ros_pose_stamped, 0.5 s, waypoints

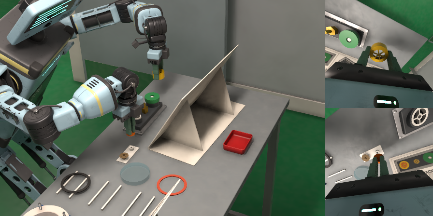R 553 -209 87, 1 0 -100, 42 91 0, 8. L 564 142 116, 0 0 -100, 5 100 0, 47. Base. Camera 1087 -1619 1205, -23 79 -57, 97 25 -4
right_pose: {position: {x: 0.5530, y: -0.2087, z: 0.0870}, orientation: {x: 0.216, y: 0.976, z: -0.001, w: 0.003}}
right_gripper: {position: 0.0075}
left_pose: {position: {x: 0.5640, y: 0.1422, z: 0.1161}, orientation: {x: 0.023, y: 1.000, z: 0.001, w: 0.000}}
left_gripper: {position: 0.0466}
base: {forward: 0.0000, left: 0.0000, turn_left: 0.000}

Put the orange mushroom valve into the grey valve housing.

right_pose: {position: {x: 0.5391, y: -0.1153, z: 0.1226}, orientation: {x: 0.216, y: 0.976, z: -0.002, w: 0.002}}
right_gripper: {position: 0.0000}
left_pose: {position: {x: 0.5643, y: 0.1421, z: 0.1159}, orientation: {x: 0.023, y: 1.000, z: 0.001, w: 0.000}}
left_gripper: {position: 0.0367}
